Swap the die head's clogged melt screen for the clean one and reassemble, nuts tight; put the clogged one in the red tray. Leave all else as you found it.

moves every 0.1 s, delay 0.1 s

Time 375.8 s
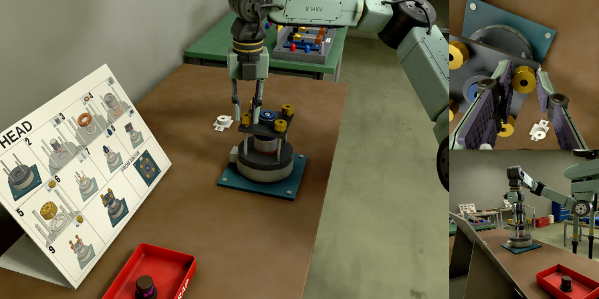C534 R512616461500600500401500510026e599571479

R501500499500553500500
R501500499500550499500
R501500500500531499500
R501500500500512500500
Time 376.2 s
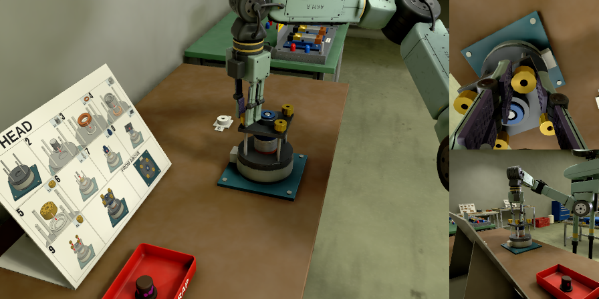C534 R512616462500600500437500578026e600567477

hold
hold
R501501499500501499515
R501500499500498499510
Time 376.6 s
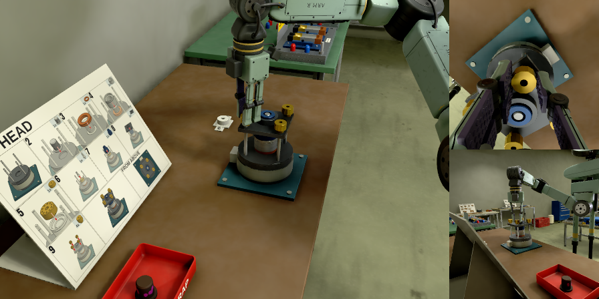C534 R512616461499600500446500584026e601566476

R500500500500478500500
R499500500500457500500e496519509
R500501500500447500500
R500500500500445500500
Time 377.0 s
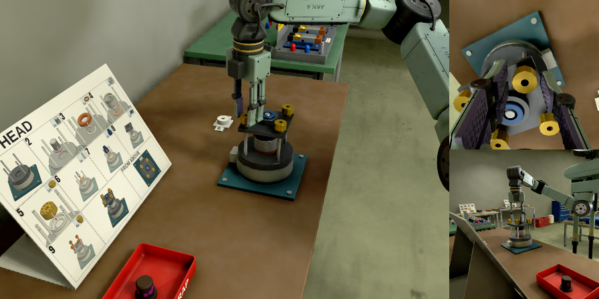C534 R512616461500600500423500564037e600569478

R500500500500445500500
R500500500500444500500
R500500500500445500500
R500500500500445500500e497507502
